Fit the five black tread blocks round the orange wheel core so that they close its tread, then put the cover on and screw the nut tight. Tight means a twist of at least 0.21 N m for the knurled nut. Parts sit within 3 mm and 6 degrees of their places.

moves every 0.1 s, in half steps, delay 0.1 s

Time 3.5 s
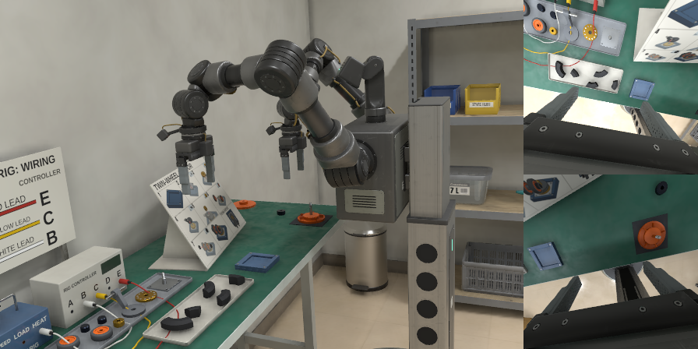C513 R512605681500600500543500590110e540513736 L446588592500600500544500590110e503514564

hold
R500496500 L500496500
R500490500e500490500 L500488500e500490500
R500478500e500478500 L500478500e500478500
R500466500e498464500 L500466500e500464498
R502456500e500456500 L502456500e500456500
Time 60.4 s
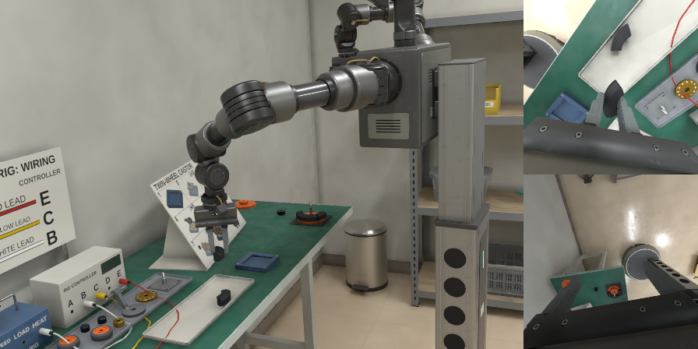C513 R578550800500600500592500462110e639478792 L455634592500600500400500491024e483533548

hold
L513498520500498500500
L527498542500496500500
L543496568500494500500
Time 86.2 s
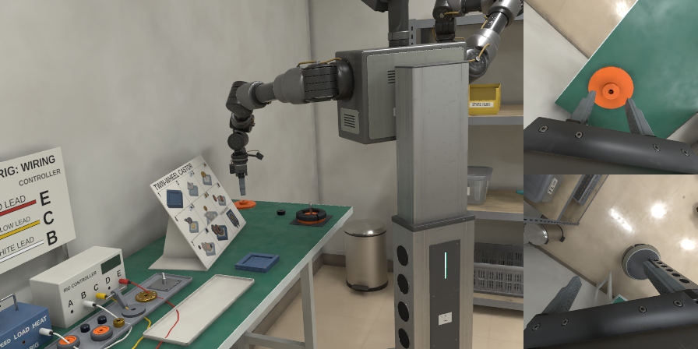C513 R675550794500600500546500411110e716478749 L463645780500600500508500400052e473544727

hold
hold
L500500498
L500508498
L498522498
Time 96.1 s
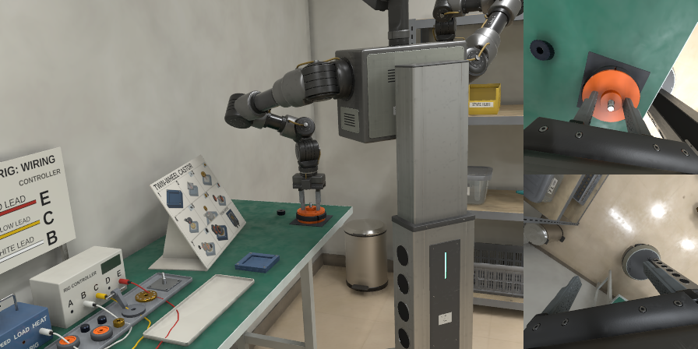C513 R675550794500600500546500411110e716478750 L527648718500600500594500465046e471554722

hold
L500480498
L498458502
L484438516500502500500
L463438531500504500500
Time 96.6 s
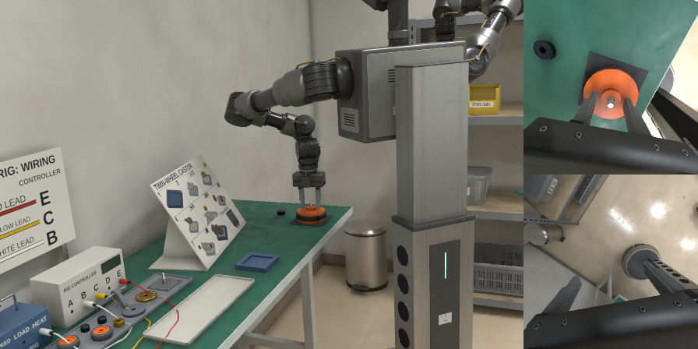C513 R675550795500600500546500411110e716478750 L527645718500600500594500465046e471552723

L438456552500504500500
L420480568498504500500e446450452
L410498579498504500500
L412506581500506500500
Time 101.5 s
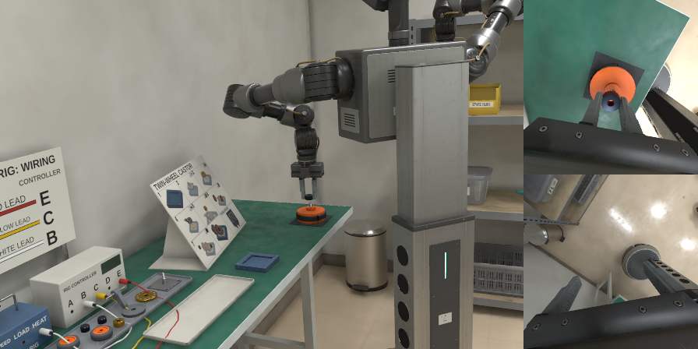C513 R675550795500600500546500411110e716478750 L527638717500600500595500468030e470546724

hold
hold
hold
hold
L502506502
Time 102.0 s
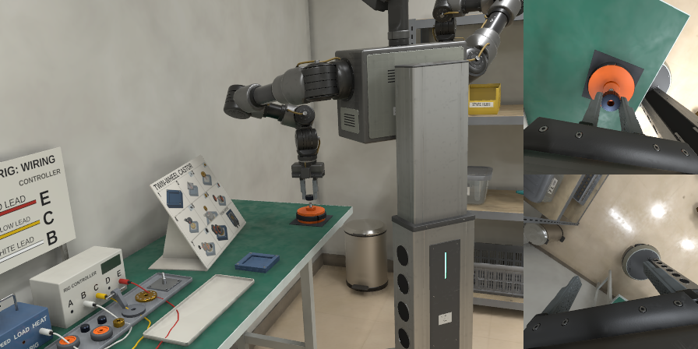C513 R675550795500600500546500411110e716478750 L527638717500600500595500468030e471547724

L502512502
L502516502e504508503
L502514502
L502514502
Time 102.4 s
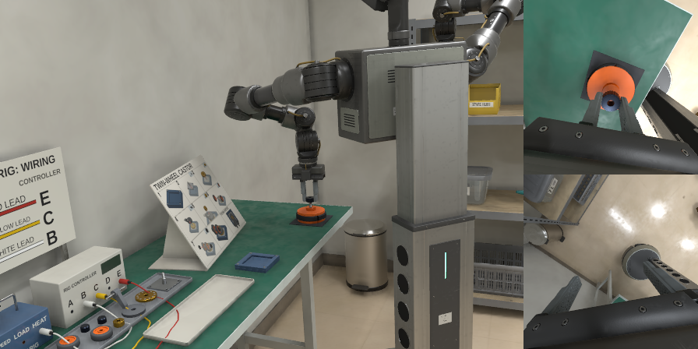C513 R675550795500600500546500411110e716478750 L527640717500600500595500468030e471548724

L500514500
hold
hold
hold
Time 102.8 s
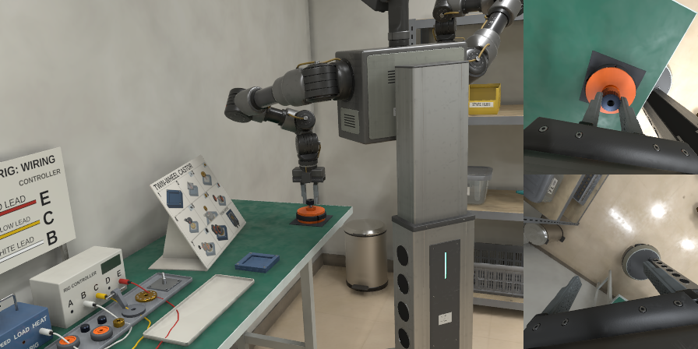C513 R675550794500600500546500411110e716478749 L527642717500600500595500468030e471550724

L500500500
hold
hold
hold
L500508500
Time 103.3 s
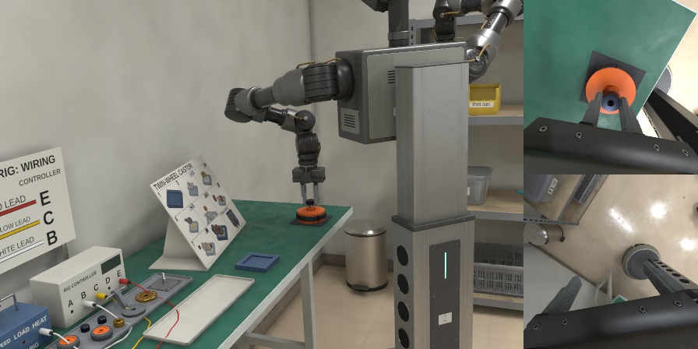C513 R675550795500600500546500411110e716478749 L527642717500600500595500468030e471550724

L500514500500504500500
L500512502500516500500
L500508502500536500500
L502508502500568500500
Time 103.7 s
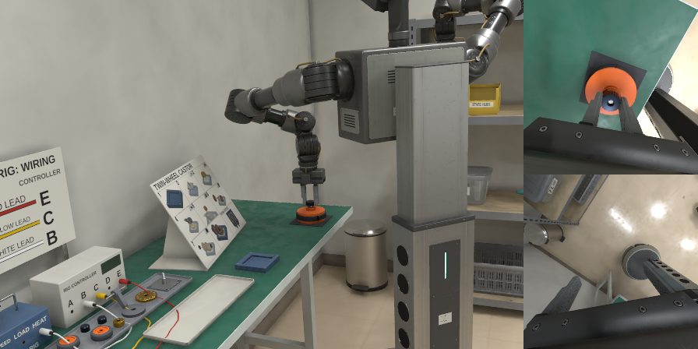C513 R675550794500600500546500411110e716478749 L527643717500600500594500465030e471551723

L502508502500600500500
L502506502500618500500e502500500
L502506502500624500500
L502506502500624500500
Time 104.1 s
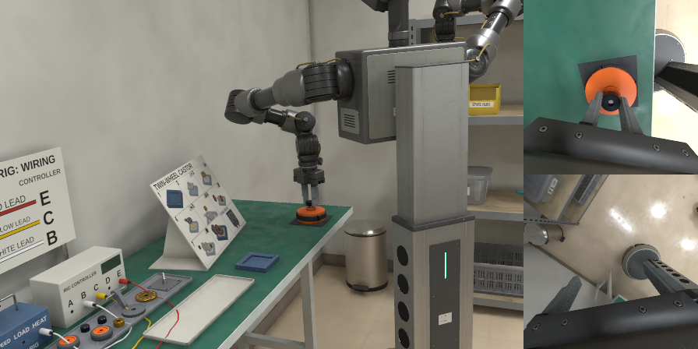C513 R675550794500600500546500411110e716478750 L527643717500600500561500420030e471551723

L502506502500624500500
L502506502500624500500e502502502
L502506502500624500500
L502506500500626500500
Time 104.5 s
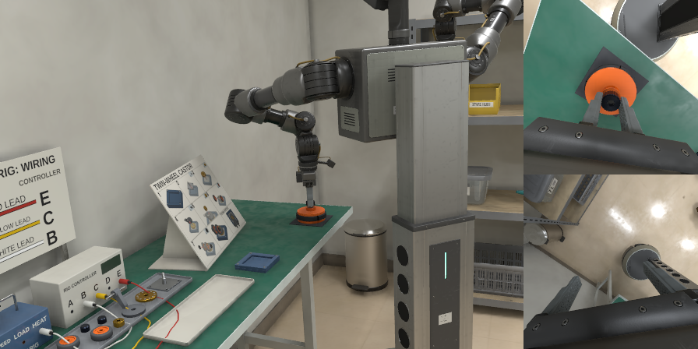C513 R675550794500600500546500411110e717478750 L527643717500600500484500401030e471551723

L502506500500624500500e502502502
L502506500500626500500
L502506500500626500500
L502506500500626500500
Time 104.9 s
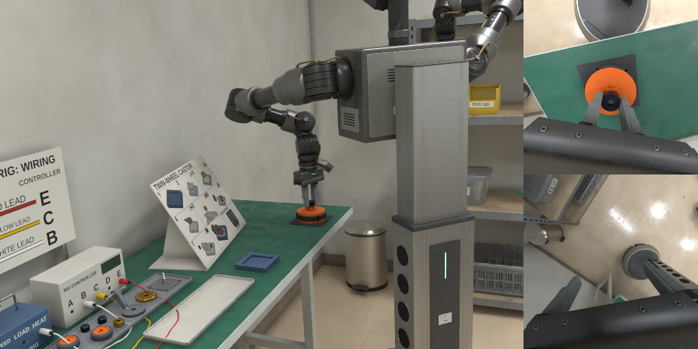C513 R675550794500600500546500411110e717478750 L527643718500600500418500443030e471550724

L502506500500624500500e502502502
L502506500500624500500
L502506502500626500500
L502506500500626500500
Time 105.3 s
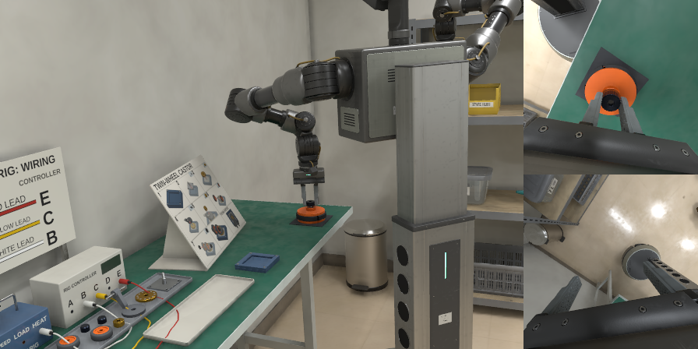C513 R675550794500600500546500411110e717478750 L527644718500600500402500521030e472550724

L502506500500626500500e502502502
L500506500500624500500
L500506500500624500500
L500506502500626500500
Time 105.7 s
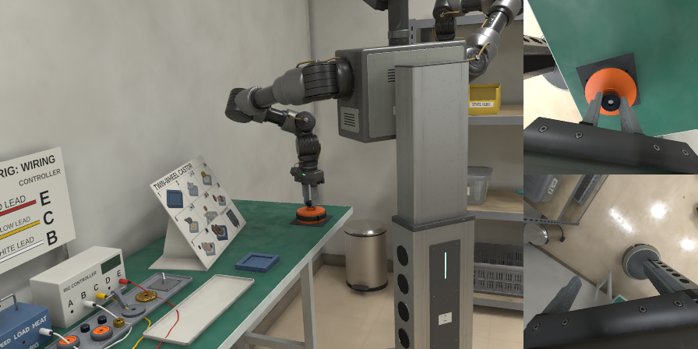C513 R675550794500600500546500411110e717478750 L527644718500600500448500585030e472550724

L500506502500624500500e502500502
L500506502500624500500
L500506502500624500500
L500506502500626500500
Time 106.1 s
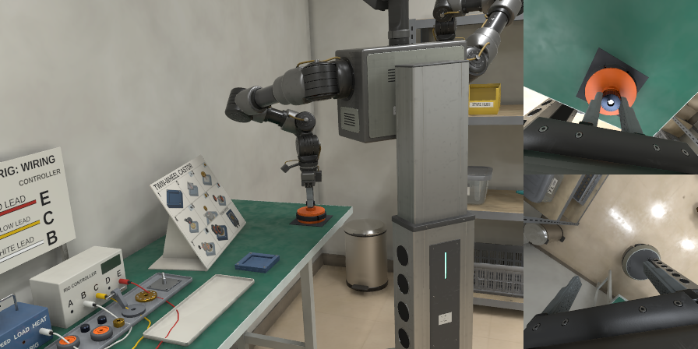C513 R675550794500600500546500411110e717478750 L527644717500600500526500597030e472549724

L502506502500620500500e500502502
L502504502500594500500
L501500504500564500500
L501500504500534498500
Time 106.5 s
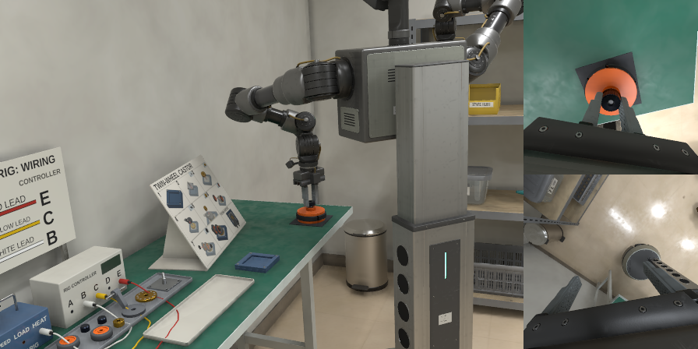C513 R675550794500600500546500411110e717478750 L527644717500600500585500552030e472549724

hold
hold
hold
hold
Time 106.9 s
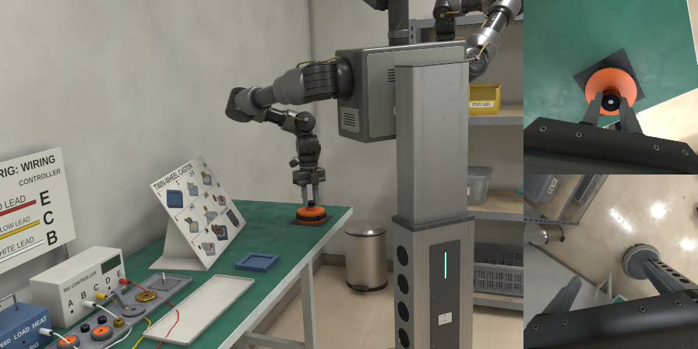C513 R675550794500600500546500411110e717478750 L527644718500600500592500539030e472549724

L502500502500500500515
L502500502500500500508
hold
hold
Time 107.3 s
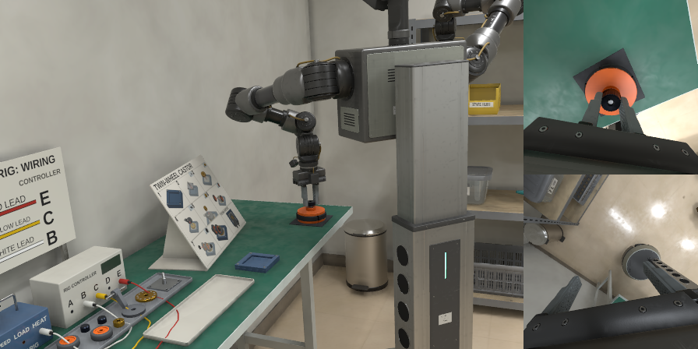C513 R675550794500600500546500411110e717478750 L527644718500600500592500539038e472549724

L500500500
hold
L500500500500492500500
L500500500500478500500
L500500500500448500500
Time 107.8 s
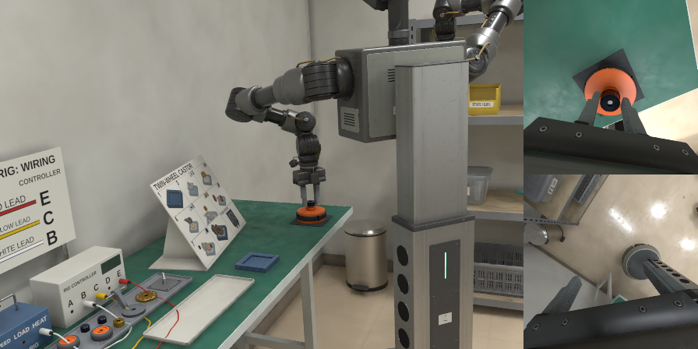C513 R675550794500600500546500411110e717478750 L527644718500600500591500541038e472549724

L500500500500414500500e498498500
L500500500500388500500
L498498500500376500500
L498500498500374500500e498500500
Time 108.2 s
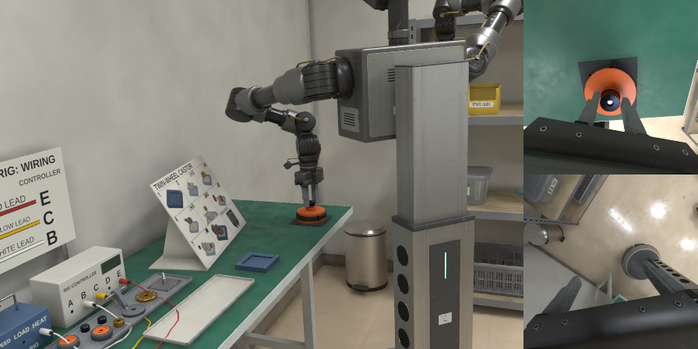C513 R675550795500600500546500411110e717478750 L527644718500600500562500579038e472549724

L500500498500374500500
L500500500500372500500
L500498500500374500500
L500500500500374500500e500498500
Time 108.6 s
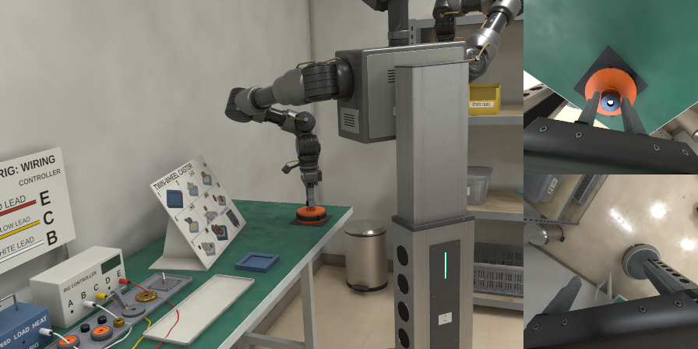C513 R675550795500600500546500411110e716478750 L527644718500600500484500599038e472550724

L500500500500376500500
L500500500500372500500
L500500500500374500500
L500500500500374500500e504500503
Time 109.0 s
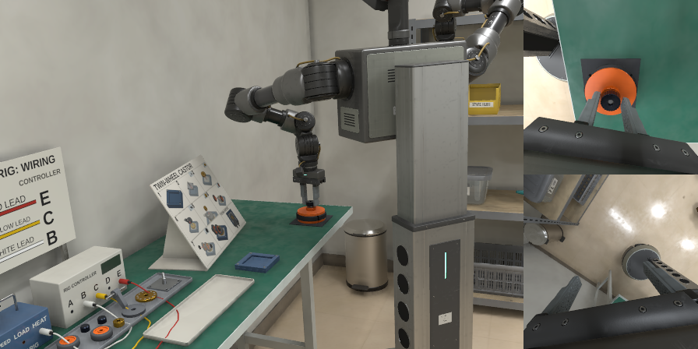C513 R675550795500600500546500411110e716478750 L527644718500600500416500555038e471550724

L500500500500376500500
L500500498500374500500
L502498500498374500500
L500500500498376500500
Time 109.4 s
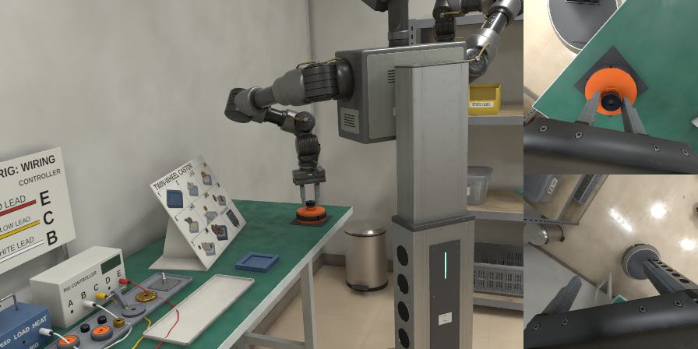C513 R675550795500600500546500411110e716478749 L527644718501600500403501475038e471550724

L500500500500374500500e504496503
L498500498500374502500
L500500500500376502500
L500500500498374500500
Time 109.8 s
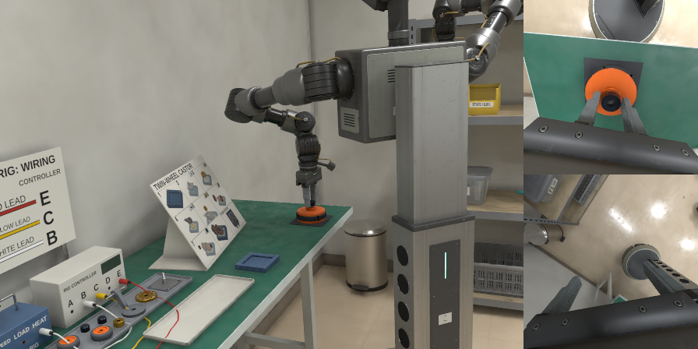C513 R675550795500600500546500411110e716478750 L527643718500600500453500412038e472550724

L500500500500376500500
L498500500500376500500e500498500
L500500500500374500500
L500500500500372500500
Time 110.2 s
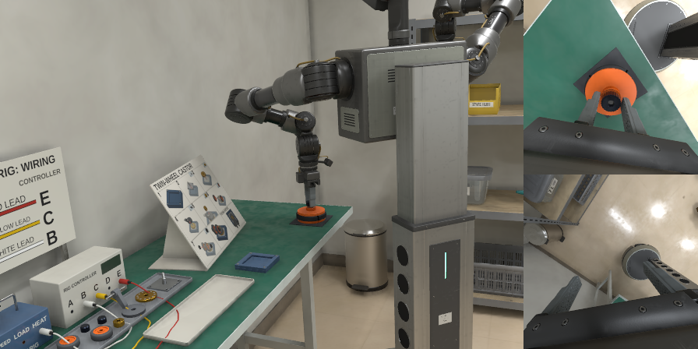C513 R675550795500600500546500411110e716478750 L527644718500600500532500405038e472550724

L502500500500374500500
L500500500500390500500e500498502
L500500500500418500500
L500500500500454500500
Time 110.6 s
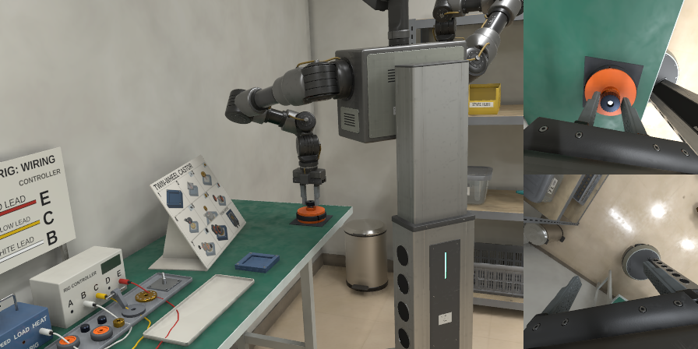C513 R675550795500600500546500411110e716478750 L527644718500600500591500458038e472551724

L500500500500480500500
hold
hold
L500500498500500500462
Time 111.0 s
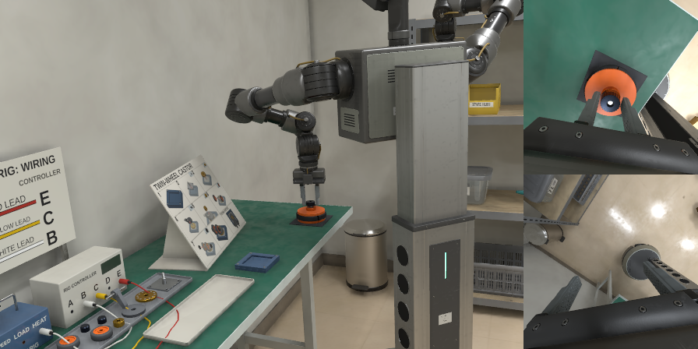C513 R675550795500600500546500411110e716478750 L527644718500600500597500477038e472550724

hold
hold
hold
hold
hold
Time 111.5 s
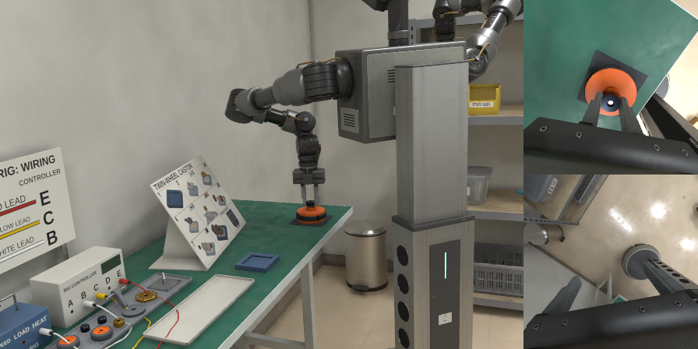C513 R675550795500600500546500411110e716478750 L527644718500600500597500478030e472550724

L502500500500508500500
L502504500500524500500
L502506500500552500500
L500508500500586500500
L500508500500612500500e498502498
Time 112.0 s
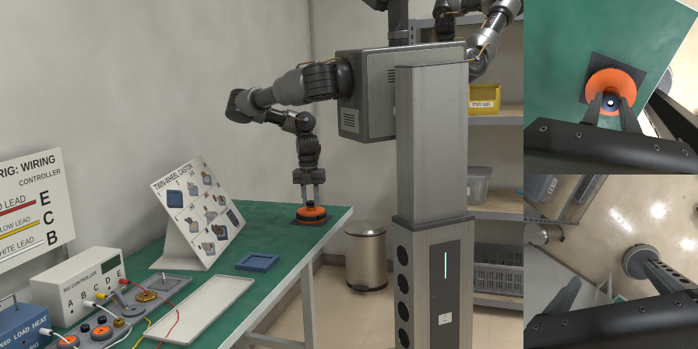C513 R675550794500600500546500411110e716478750 L527644718500600500593500463030e472550724

L500508500500626500500
L500506500500628500500
L500506500500628500500
L500506500500626500500e500502500
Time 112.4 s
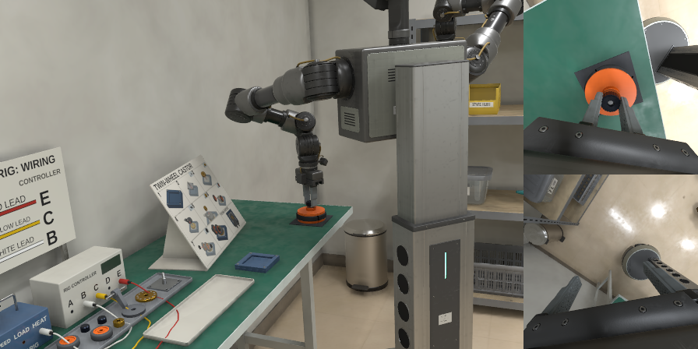C513 R675550794500600500546500411110e717478750 L527644718500600500542500409030e472550724

L498506500500624500500
L498506500500626500500
L500506500500626500500
L500506500500628500500e502502502
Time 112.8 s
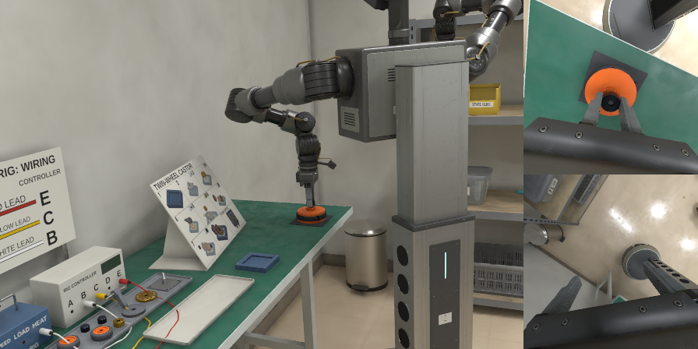C513 R675550794500600500546500411110e717478750 L527644718500600500463500407030e471550723

L500506500500626500500
L500506500500626500500
L500506500500626500500
L500506500500626500500e502502502
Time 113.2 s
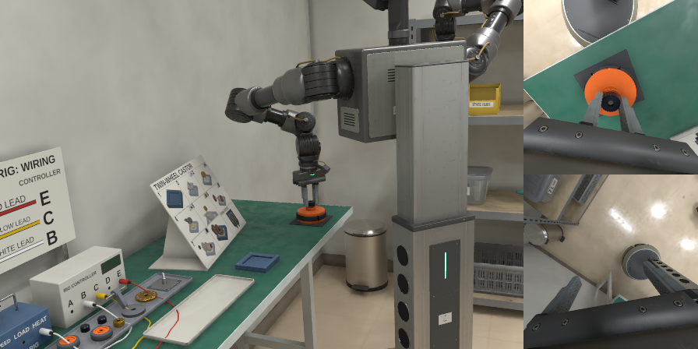C513 R675550794500600500546500411110e717478750 L527644717500600500406500465030e472550724

L500506500500628500500
L500506500500628500500
L500506500500626500500e500502500
L500506500500626498500
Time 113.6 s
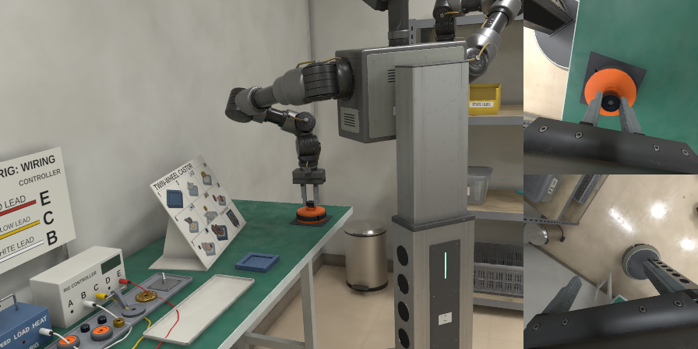C513 R675550794500600500546500411110e716478750 L527644718500600500411500545030e472550724

L500506500500626500500
L500506500500626500500
L502506500500628498500e500500502
L502504500500628498500
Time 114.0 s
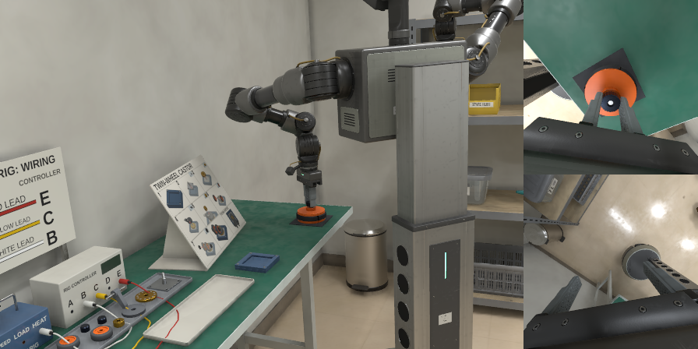C513 R675550794500600500546500411110e717478750 L527644718500600500472500596030e472550724

L502504500500626500500
L502504500500628500500
L502504500500626498500
L502502500500610498500e500498498
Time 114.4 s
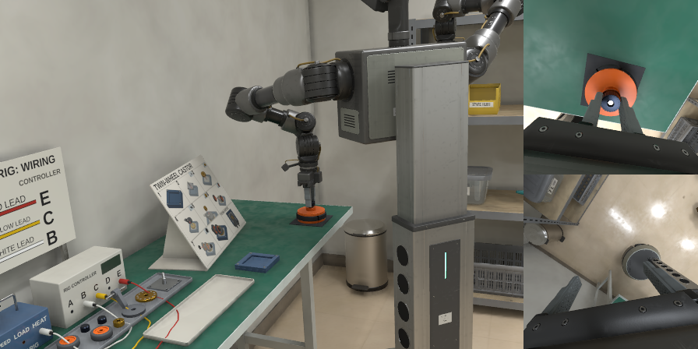C513 R675550795500600500546500411110e716478749 L527644718500600500552500586030e472549725

L502500500500582500500
L502500500500548500500
L502498500500522498500
hold
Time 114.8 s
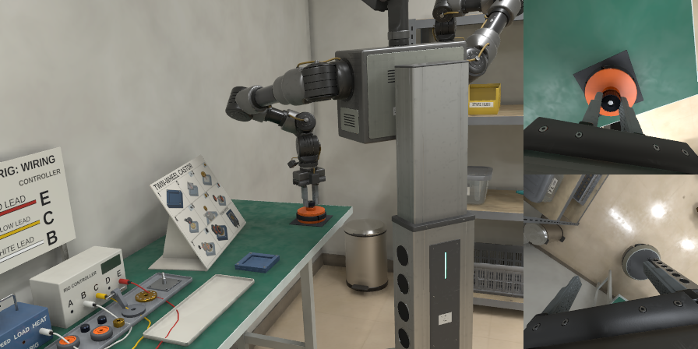C513 R675550795500600500546500411110e716478750 L527644718500600500590500544030e473549725

hold
hold
L502498500500500500515
L502498500500500500508
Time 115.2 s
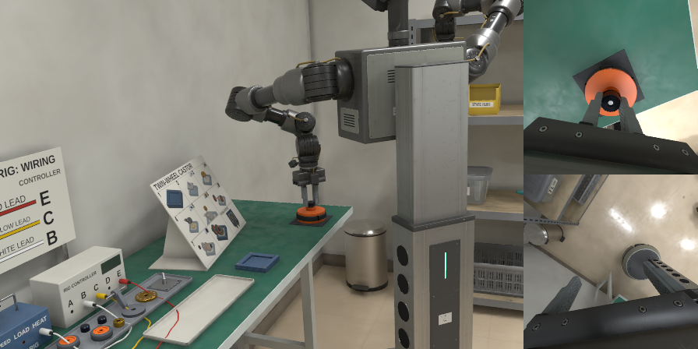C513 R675550795500600500546500411110e716478750 L527644718500600500591500541030e472549725

hold
hold
L498502498500492498500
L498502498500476500500
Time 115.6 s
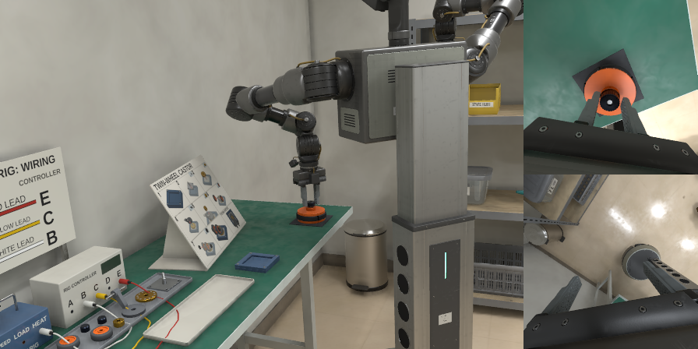C513 R675550795500600500546500411110e716478749 L527644718500600500591500541038e473549725

L498500500500448500500
L500500500500416500500
L500500500500392500500
L500500500500382500500e502498500
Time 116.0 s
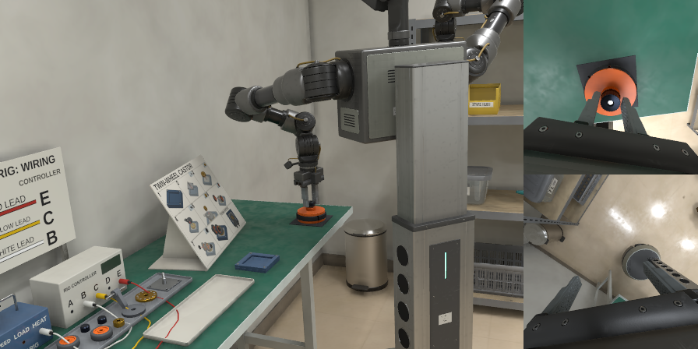C513 R675550795500600500546500411110e716478750 L527644718500600500568500573038e472549725

L500500500500380500500
L500500500500380500500
L500502498500380500500
L500500498500378500500e500500500
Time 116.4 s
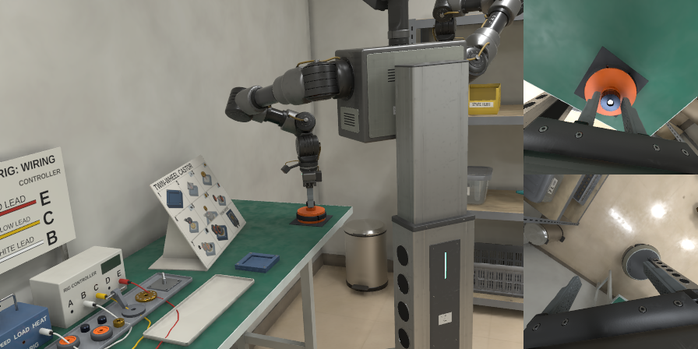C513 R675550795500600500546500411110e717478750 L527644718500600500496500600038e472549724

L500500498500378500500
L500500500500380500500
L500500500500380500500e498500500
L500500500500380500500
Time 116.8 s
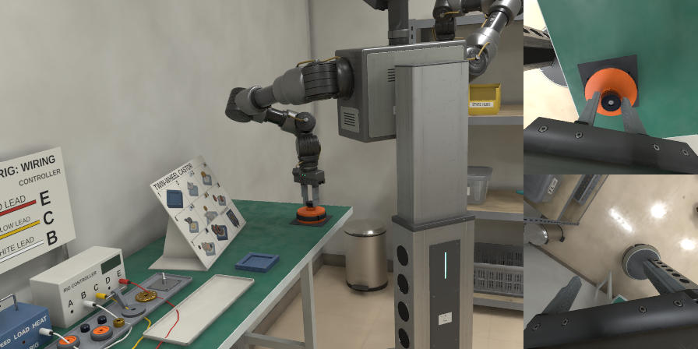C513 R675550795500600500546500411110e717478750 L527644718500600500426500567038e472550724

L500500500500380500500
L500500500500380500500e500500502
L500500500500382500500
L500500500500380500500
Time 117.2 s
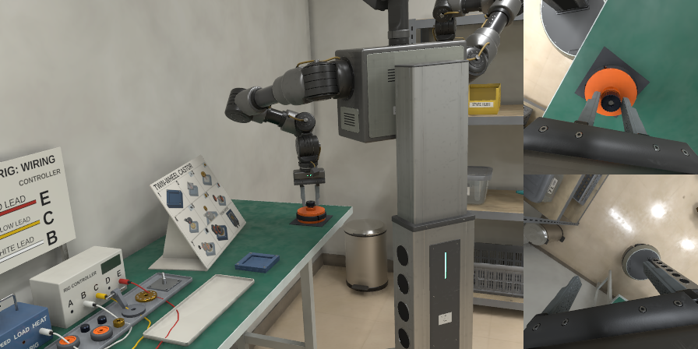C513 R675550795500600500546500411110e717478750 L527644718500600500400500495038e472550724

L500500500500378500500
L500500500500378500500e500498500
L500500500500380500500
L500500500500382500500
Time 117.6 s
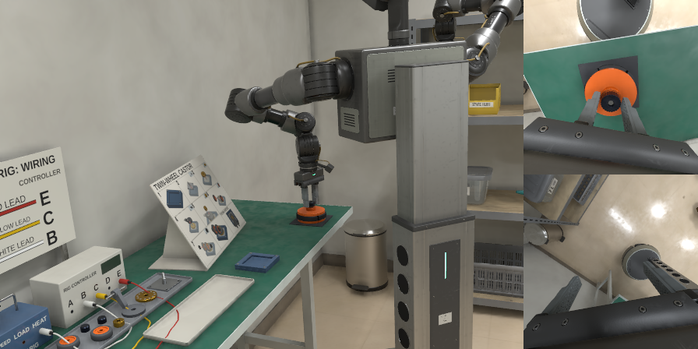C513 R675550795500600500546500411110e716478750 L527644718500600500434500425038e472550724

L500500500498380500500
L500498502498378500500e500498502
L500500500500378500500
L500500500500382500500
